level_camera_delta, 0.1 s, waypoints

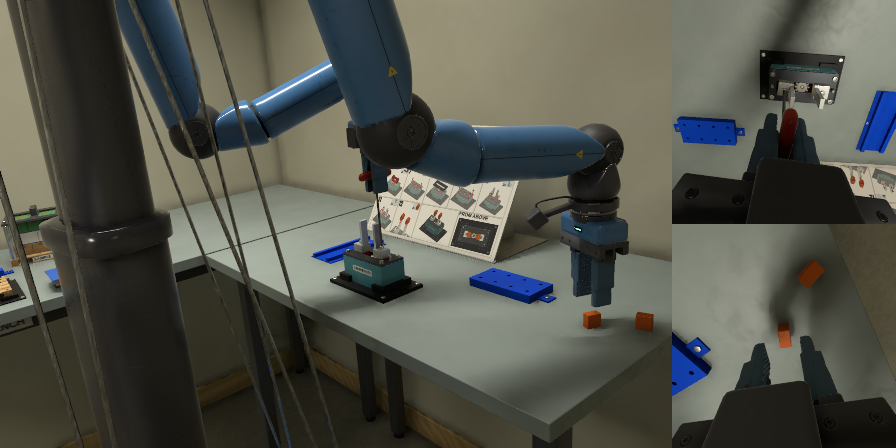R 359 381 823, 0 100 0, 24 0 -97, 34. L 53 228 1057, 0 100 0, -50 0 87, 16. Base. Camera 1238, -3 27 96, 99 10 0

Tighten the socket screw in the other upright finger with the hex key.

R499500500 L500498500500510500493 B500500500
